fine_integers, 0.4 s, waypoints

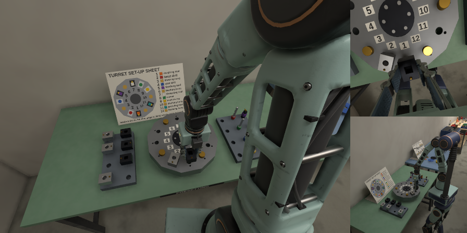R 318 86 125, 0 0 -100, 24 -97 0, 39. Base. Camera -2 138 724, 65 2 -76, 3 -100 0
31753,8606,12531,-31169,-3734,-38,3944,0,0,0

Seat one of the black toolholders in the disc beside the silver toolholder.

31578,8696,12251,-31165,-3735,-24,2779,-54,-1,0
